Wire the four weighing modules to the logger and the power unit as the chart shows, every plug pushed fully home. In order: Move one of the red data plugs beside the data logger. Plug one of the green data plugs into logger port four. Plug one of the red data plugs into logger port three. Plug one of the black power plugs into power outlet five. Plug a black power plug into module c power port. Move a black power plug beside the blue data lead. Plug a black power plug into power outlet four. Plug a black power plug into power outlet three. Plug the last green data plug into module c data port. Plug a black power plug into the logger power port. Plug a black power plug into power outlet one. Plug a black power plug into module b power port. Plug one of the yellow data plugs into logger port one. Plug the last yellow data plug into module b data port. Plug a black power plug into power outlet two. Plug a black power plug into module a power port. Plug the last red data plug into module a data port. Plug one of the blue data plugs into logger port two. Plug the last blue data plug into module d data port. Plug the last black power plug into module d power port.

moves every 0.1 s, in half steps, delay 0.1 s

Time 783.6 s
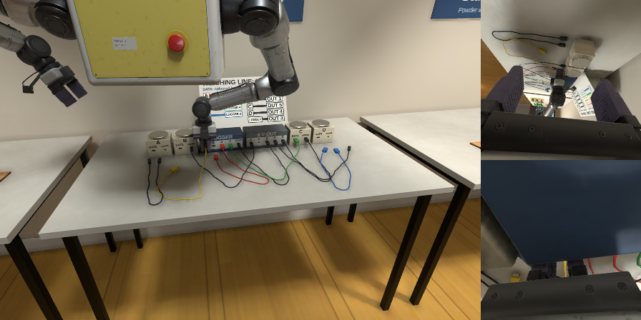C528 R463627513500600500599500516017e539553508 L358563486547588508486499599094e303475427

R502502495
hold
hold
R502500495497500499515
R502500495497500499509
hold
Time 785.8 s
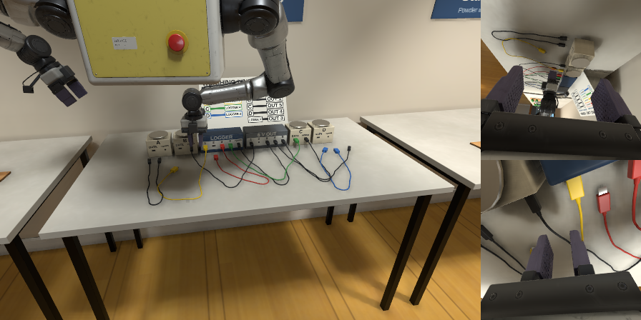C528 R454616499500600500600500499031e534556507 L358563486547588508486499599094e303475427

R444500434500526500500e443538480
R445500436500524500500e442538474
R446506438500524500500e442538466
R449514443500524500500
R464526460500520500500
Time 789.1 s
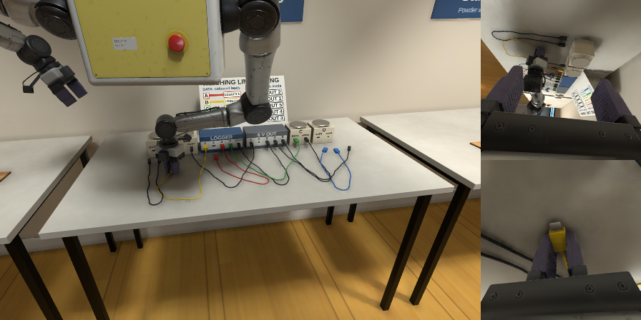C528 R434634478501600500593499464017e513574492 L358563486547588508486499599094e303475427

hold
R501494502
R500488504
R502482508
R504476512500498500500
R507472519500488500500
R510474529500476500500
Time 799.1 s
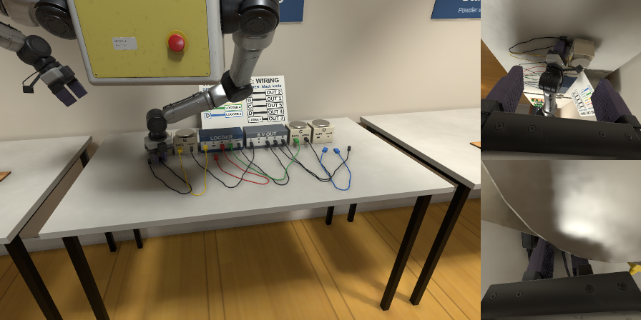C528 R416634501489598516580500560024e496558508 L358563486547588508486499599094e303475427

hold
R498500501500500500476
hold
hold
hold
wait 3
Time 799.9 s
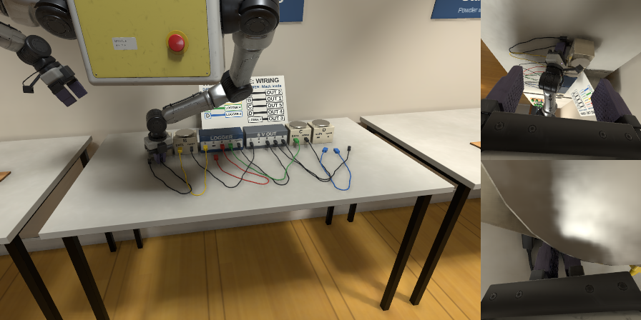C528 R416634502489598516580500560012e496558508 L358563486547588508486499599094e303475427

hold
R503492496
R505482493
R510470488
R511458486e513484516
R511448486500504500500e512480519
R513442486500508500500e514480518
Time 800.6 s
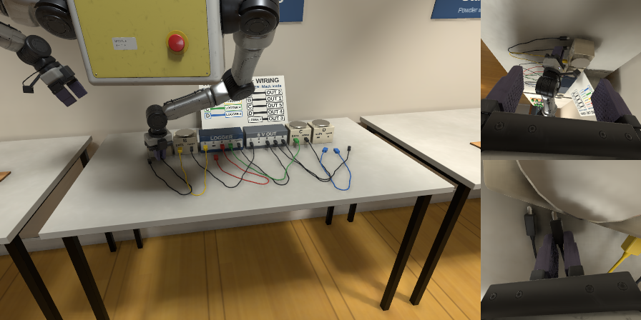C528 R418628499488598516580500560012e498556510 L358563486547588508486499599094e303475427

R524444486499510498500
R536452486499510498500
R549464486500512500500
R558474486500512500500
R563484486500512500500
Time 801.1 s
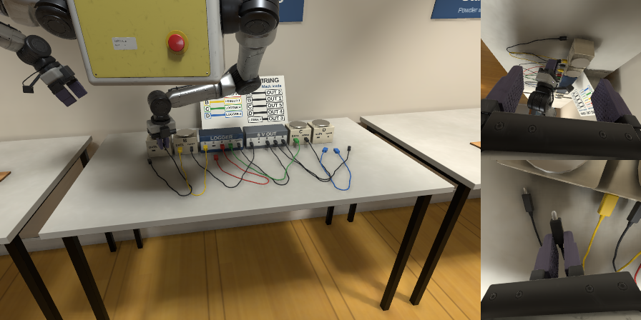C528 R425614495490598517585500553012e506553513 L358563487547588508486499599094e303475427

R563490488500512500500e555496501
R563494488500512500500
R563494488499512498500
R565496487499512498500
R566496489500512500500
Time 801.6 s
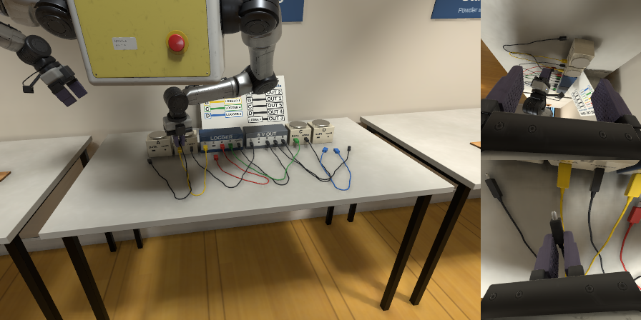C528 R442611492492598518590500543012e521552513 L358563487547588508486499599094e303475427

R565498491500512500500e563494491
R566498493500512500500e560490490
R565498496500512500500e563490486
R566498498500512500500e565488483
R567500499499512498500e566486480
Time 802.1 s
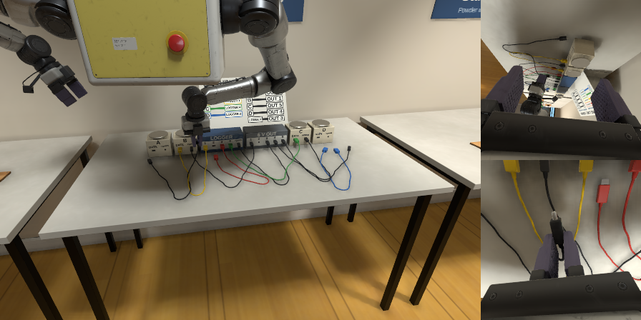C528 R460610490493598518595500533012e538551510 L358563486547588508486499599094e303475427

R567502504499512498500e567484477
R566502502500512500500e566482475
R565502500500512500500e565480474
R561502500500512500500e558482473
R552500500500510500500e550482475
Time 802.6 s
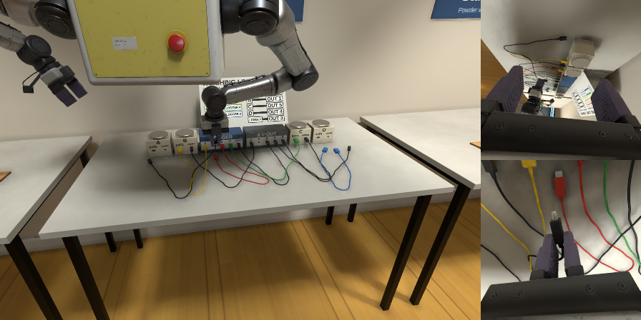C528 R477610490496598519598500522012e555547504 L358563486547588508486499599094e303475427

R540498500500508500500
R527498500
R513500500500502500500
hold
hold
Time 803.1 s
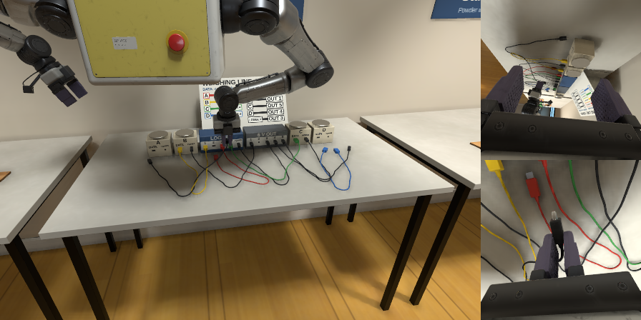C528 R487610490497598519599500516012e565543499 L358563486547588508486499599094e303475427

hold
R506502499
R517502498
R531502500
R543502501
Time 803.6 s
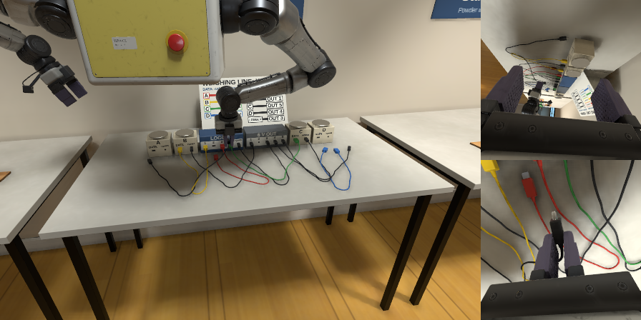C528 R489610490497598519599500516012e566543498 L358563486547588508486499599094e303475427

R553504502e547472474
R559506501e550466470
R563506500
R563504500
R564506499
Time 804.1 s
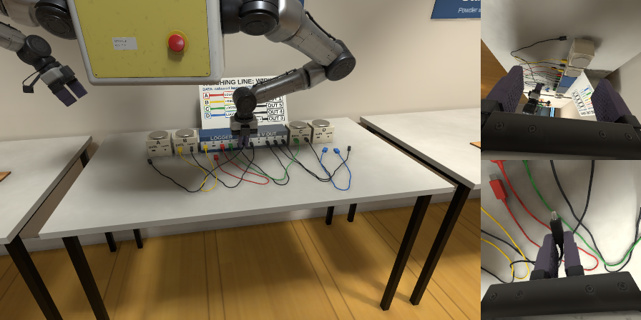C528 R504612490497598519599500516012e579535490 L358563487547588508486499599094e303475427

R564508501
R562512507e537464463
R559516515
R548522527
R536528535
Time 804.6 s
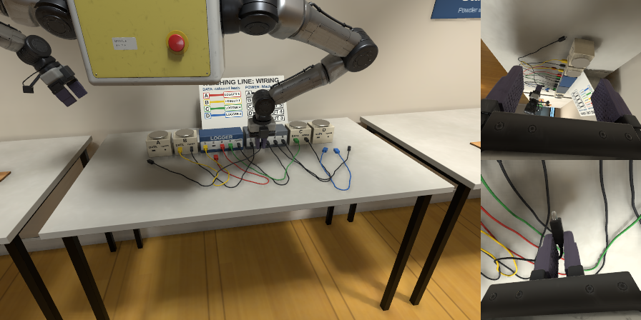C528 R520615492497598519599500516012e590526479 L358563486547588508486499599094e303475427

R519534546
R508536550
R499532547
R498528544e480508531
R497522542
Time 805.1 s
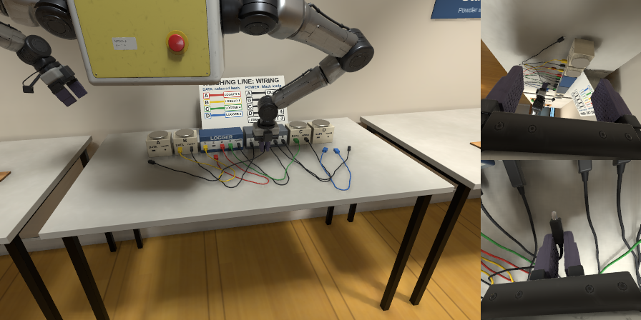C528 R523624504497598519599500516012e588527482 L358563487547588508486499599094e303475427

R497514542
R496508536
R495506530
R495504525
R497500520
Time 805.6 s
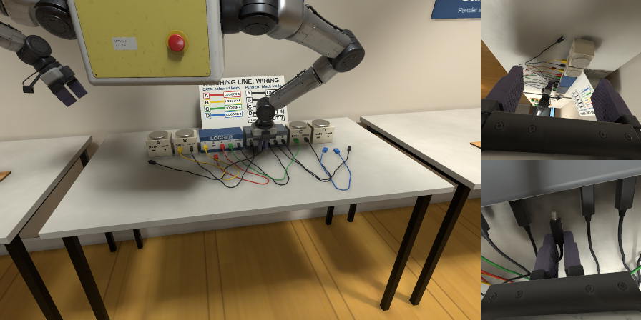C528 R522627514497598519599500516012e584528488 L358563486547588508486499599094e303475427

R497500513
R497500508
hold
R501500502
hold
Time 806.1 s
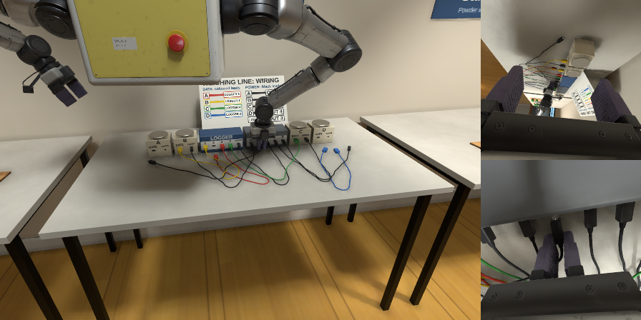C528 R521627516497598519599500516012e582528490 L358563486547588508486499599094e303475427

hold
R500500504
R501498506
R500498509
R501500506
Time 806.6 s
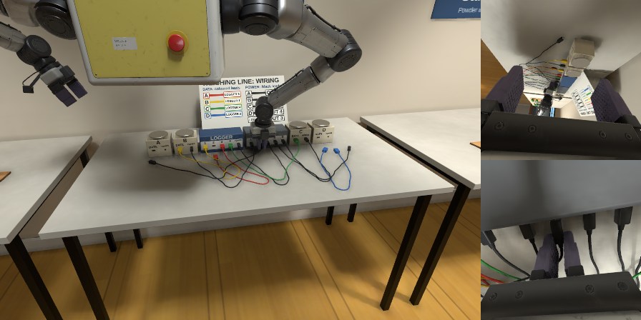C528 R522627517497598519599500516012e582528490 L358563486547588508486499599094e303475427

R499500507
R499500507
R500500509
R500500509
hold
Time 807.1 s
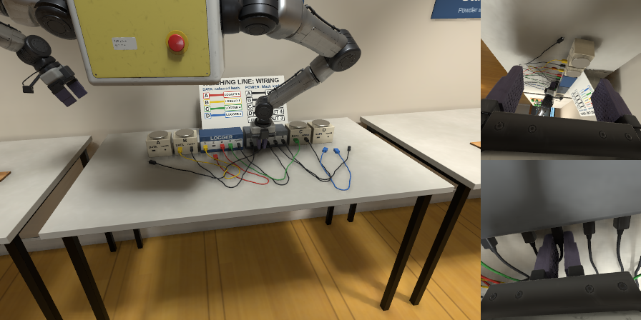C528 R522627518497598519599500516012e582528491 L358563486547588508486499599094e303475427

R499500507
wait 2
R500500509
R499500512502500499500
R498500514
R497498517e494496510
R497498521503500501500e494496510
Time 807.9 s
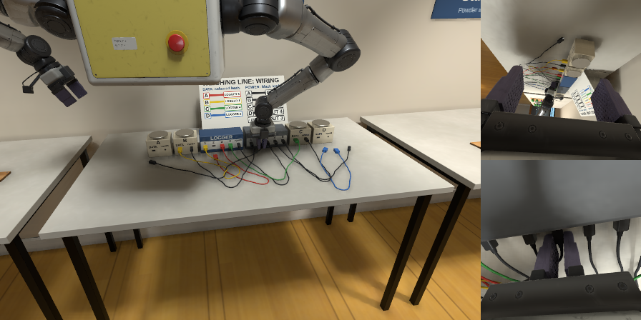C528 R521627519497598519599500516012e581528491 L358563486547588507486499599094e303475427

R498500523e495498507
R498498523504500500500e496500506
R497498521
hold
hold
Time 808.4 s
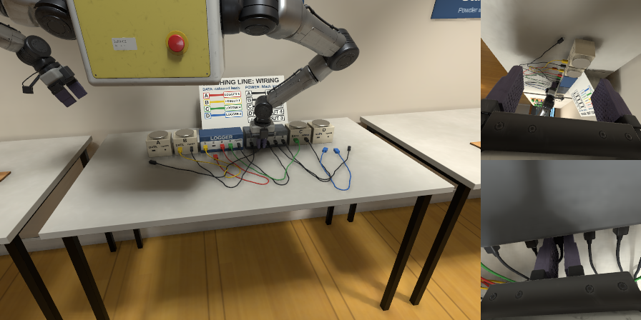C528 R521627520497598519599500516012e581527493 L358563486547588507486499599094e303475427

hold
R499498516
R499498512
R499498507503500501500
R502498504
R502500499
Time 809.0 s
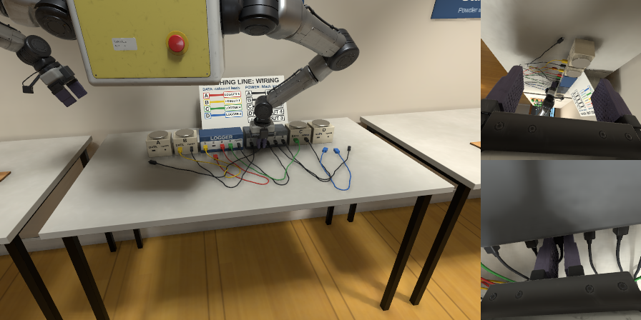C528 R521627520497598519599500516012e581527492 L358563486547588508486499599094e303475427

R502500495500500500500
hold
hold
hold
R502500495500500500514
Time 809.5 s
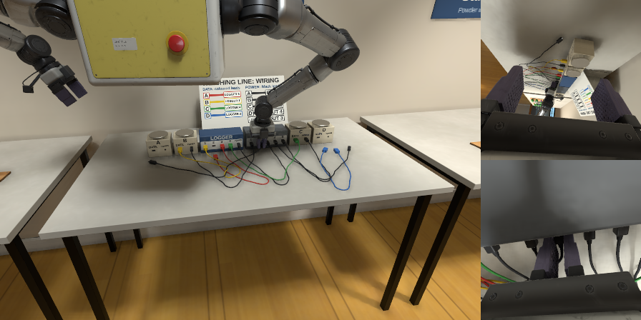C528 R521627520497598519599500516012e581528492 L358563487547588508486499599094e303475427

R502500495500500500510
hold
hold
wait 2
R500500500
hold
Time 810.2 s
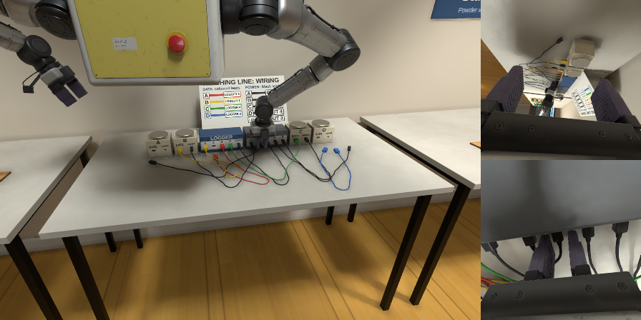C528 R522627520497598519599500516022e581528491 L358563486547588508486499599094e303475427

hold
R499490498
R498480496
R499464494
R495456489499498498500
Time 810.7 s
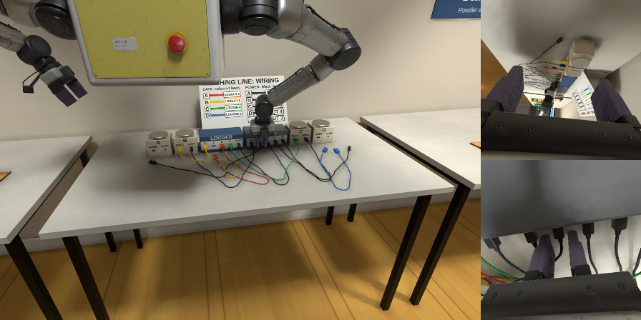C528 R521625519497598519599500516022e582527491 L358563486547588508486499599094e303475427

R468458485499488498500e495484516
R437470483496480497505e472496537
R417484482496478497500e454512550
R410496481496478497500
R409502479495476496500
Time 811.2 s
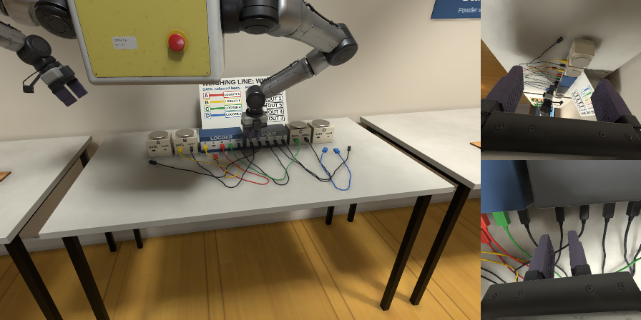C528 R510616515496598517596499527022e579524496 L358563487547588508486499599094e303475427

R408500482495474496500
R406500483496476497497e422522553
R408500482496476497500e418520551
R410500478495476498500e418520546
R410500478495476498500e415520541
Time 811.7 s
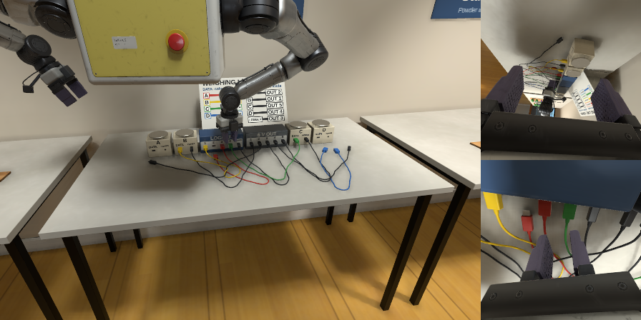C528 R486616510496599513588497548025e559531510 L358563487547588508486499599094e303475427

R410496478496476497500e411518536
R408496477496476497500e408516531
R408500477496476497500e405516526
R408500477496476497500e404514522
R410502481496476497500e404512518
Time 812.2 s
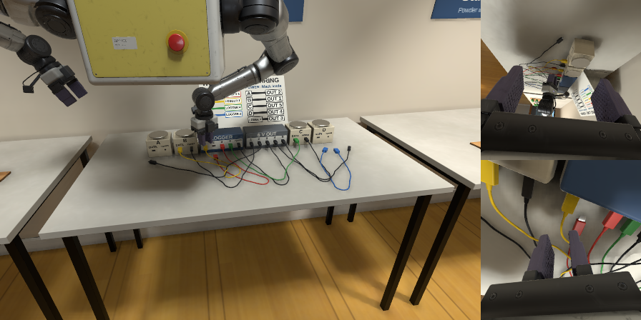C528 R462616504497600508575497566024e535536520 L358563486547588508486499599094e303475427

R409502484496476497500
R409502484496476497500
R408502482496476497500
R409500479496476497500
R409500479496476497500e404500493
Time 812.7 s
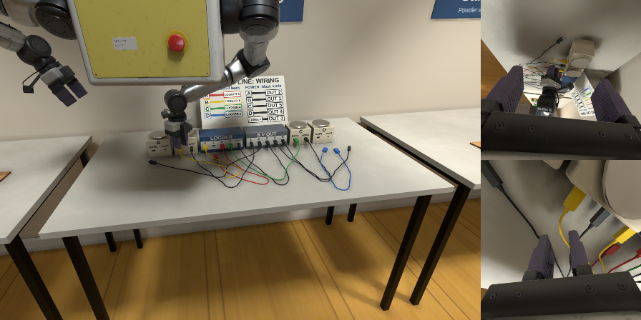C528 R438617500498600504558498581024e510539522 L358563486547588508486499599094e303475427

R412502482496476497500
R419506487496478497500
R441522490497484499500
R468536494498492501500
R491538496500496500500
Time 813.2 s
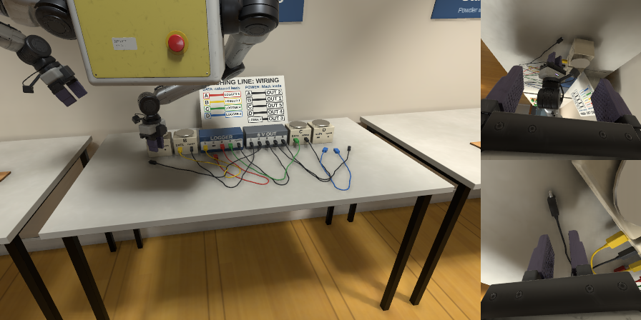C528 R416618495500600501541499591024e488541518 L358563486547588508486499599094e303475427

R499528498
R500516500
hold
R500500500
hold
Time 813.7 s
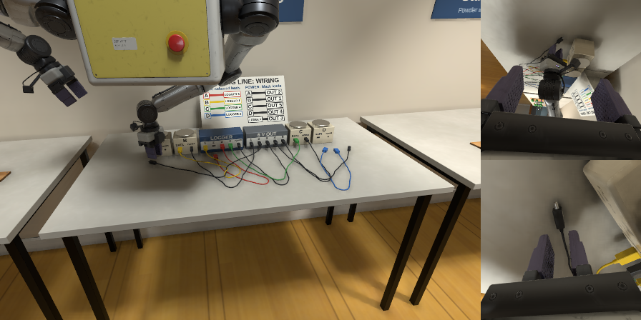C528 R415625495500600501539499592024e486545515 L358563486547588508486499599094e303475427

R500500500
R498504501
R496510502e502514490
R495518503500502500500e504528482
R495526503e502528481
R496526505500502500500
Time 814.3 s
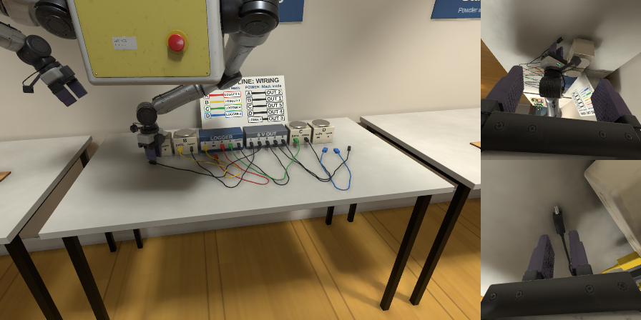C528 R414628495500600501540499592024e486548513 L358563486547588508486499599094e303475427

R497524504
R500520500
R501516497
R500512500
R499508503
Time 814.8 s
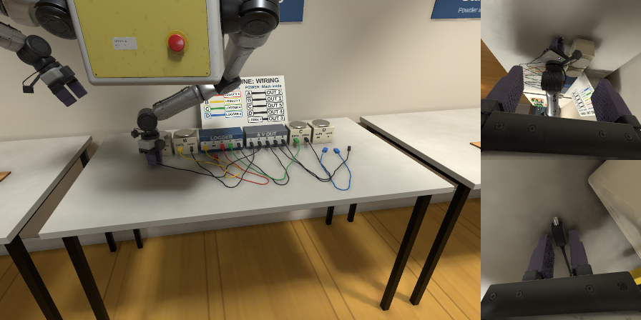C528 R413633495500600500541499591024e485551510 L358563486547588508486499599094e303475427

hold
hold
R499500498500500500476
hold
R500500500
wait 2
